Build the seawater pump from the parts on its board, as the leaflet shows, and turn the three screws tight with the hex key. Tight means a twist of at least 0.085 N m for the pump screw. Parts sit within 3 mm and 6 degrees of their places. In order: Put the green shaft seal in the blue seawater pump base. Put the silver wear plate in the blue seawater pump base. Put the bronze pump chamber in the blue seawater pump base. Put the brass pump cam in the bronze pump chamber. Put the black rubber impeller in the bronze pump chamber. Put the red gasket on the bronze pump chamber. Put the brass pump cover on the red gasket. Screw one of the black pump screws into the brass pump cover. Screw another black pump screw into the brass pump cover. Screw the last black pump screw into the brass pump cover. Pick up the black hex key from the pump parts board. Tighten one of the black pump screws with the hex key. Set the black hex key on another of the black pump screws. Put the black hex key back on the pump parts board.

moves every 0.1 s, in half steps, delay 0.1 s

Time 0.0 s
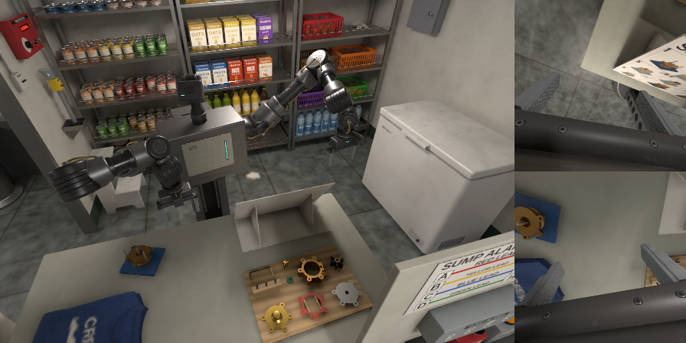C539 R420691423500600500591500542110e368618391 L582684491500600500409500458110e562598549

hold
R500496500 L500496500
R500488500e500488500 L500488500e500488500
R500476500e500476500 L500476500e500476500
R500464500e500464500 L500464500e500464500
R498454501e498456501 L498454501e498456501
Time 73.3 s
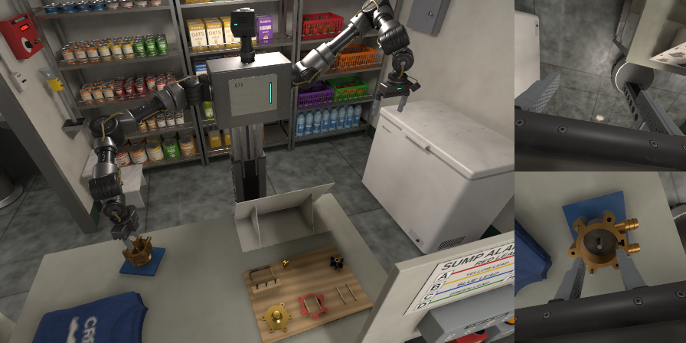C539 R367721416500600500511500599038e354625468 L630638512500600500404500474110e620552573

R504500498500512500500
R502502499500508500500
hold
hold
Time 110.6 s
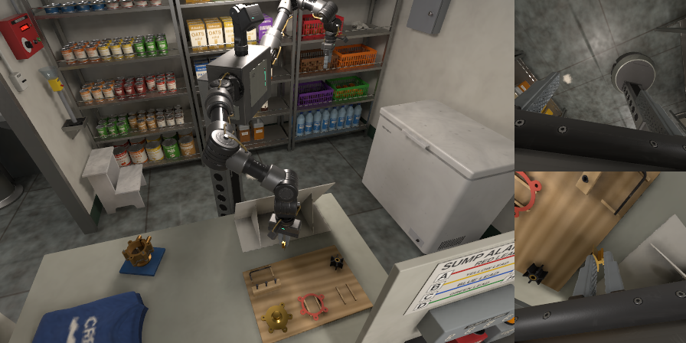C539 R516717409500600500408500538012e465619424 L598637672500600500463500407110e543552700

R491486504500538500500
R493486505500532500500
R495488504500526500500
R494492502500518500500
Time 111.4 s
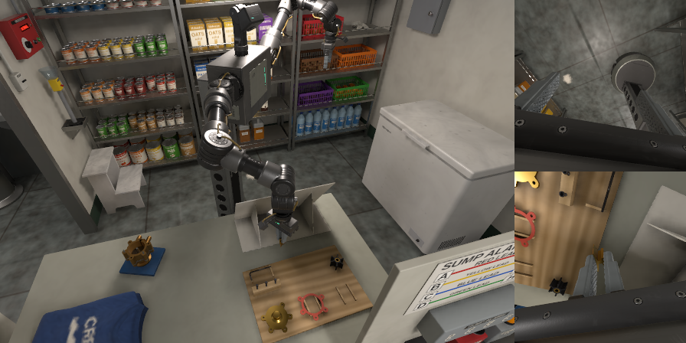C539 R513714410500600500426500568012e461618424 L598637672500600500463500407110e543552700

B500500498
B502500491
B504500480
R499500498 L501500497 B505500469
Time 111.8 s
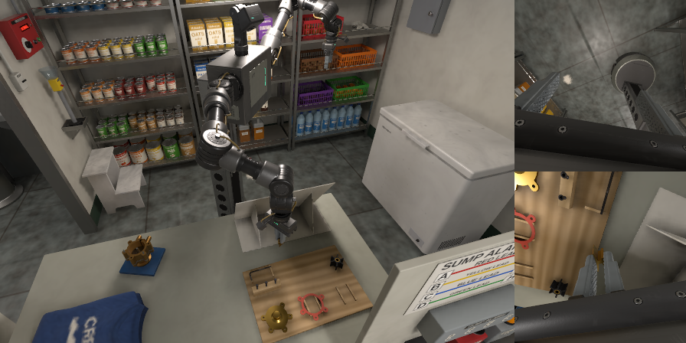C539 R511714409500600500427500569012e460618424 L599637670500600500461500408110e545552699

R498502496 L502500495 B506500460
B508500452
L500498496 B510499444
R497500499 B512499436
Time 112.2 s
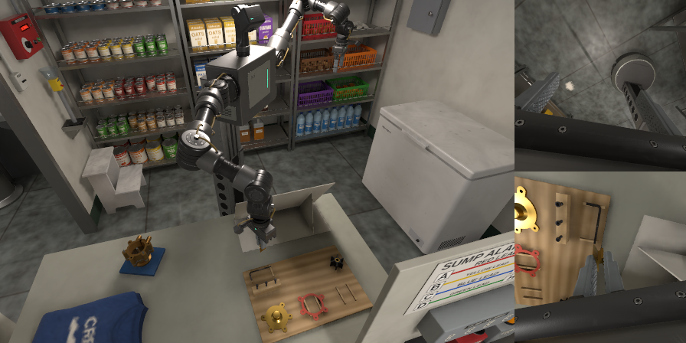C539 R491714403500600500437500577012e444618425 L612638650500600500450500413110e559552688

B512499431
B513499426
B514499423
R498500501 B514499420
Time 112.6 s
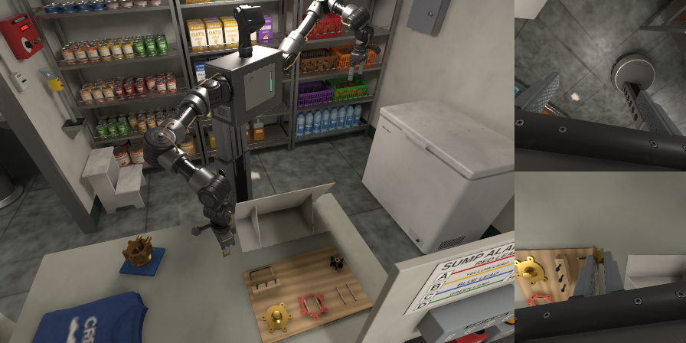C539 R452714399500600500457500590012e408618432 L629638610500600500431500428110e589552656

B514499418
R498500501 B514499419
B514499421
L500500500 B513499425
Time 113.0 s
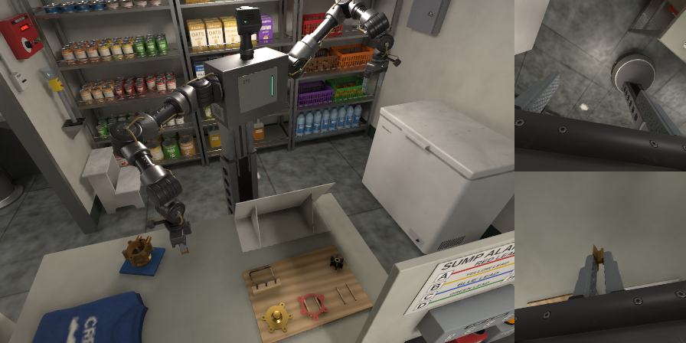C539 R417714403500600500477500597012e385618443 L635637571500600500417500444110e604552630

B513499429
B512499434
B511499439
B509499449
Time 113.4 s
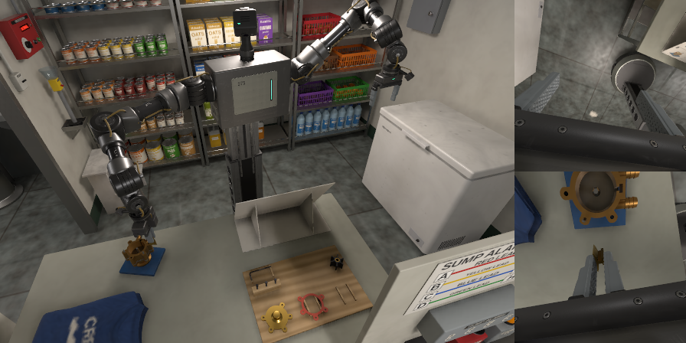C539 R381714416500600500500500600012e356618465 L632638530500600500406500465110e616552589

R503498501 B507499457
L500500504 B505500467
L502500506 B504500476
R503498501 L502500506 B503500486
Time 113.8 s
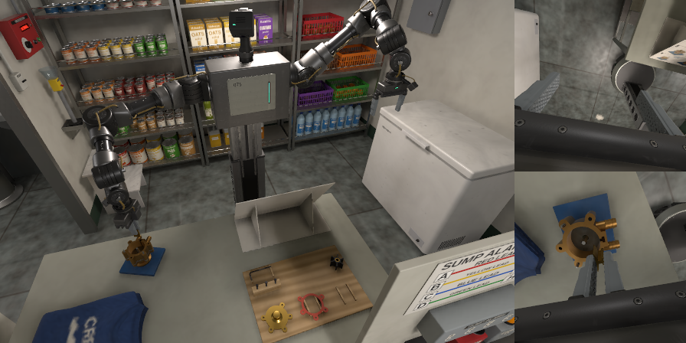C539 R368714424500600500510500600012e348618474 L628637513500600500403500474110e618552575

R504498498 L504500505
hold
L501500502
hold
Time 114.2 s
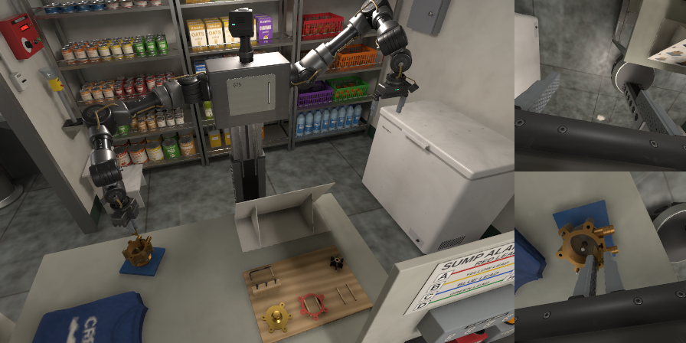C539 R366714425500600500512500599012e346618476 L627638510500600500403500476110e618552571

hold
hold
hold
hold
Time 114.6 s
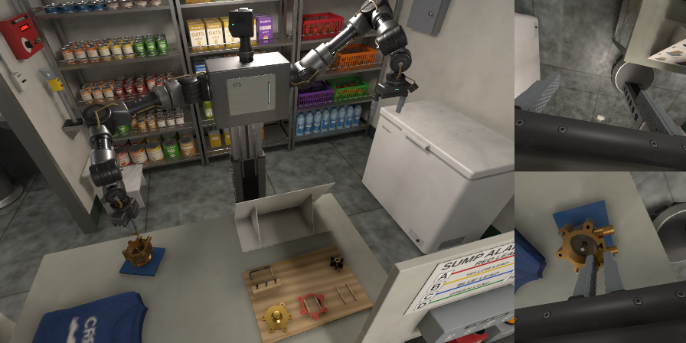C539 R366714425500600500511500599012e346618476 L627637510500600500403500475110e618552571

hold
R506502498500498500500
R509508496
R508514494500498500500
R505518496500498500500
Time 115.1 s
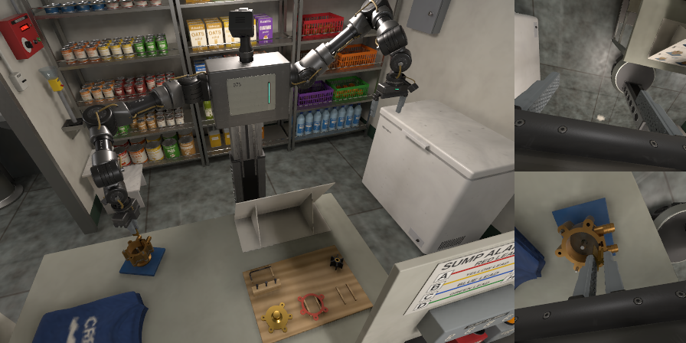C539 R367715425500600500511500599012e347618475 L627637511500600500403500475110e618552571

R502520499
R501520502
R501520502
R500520500
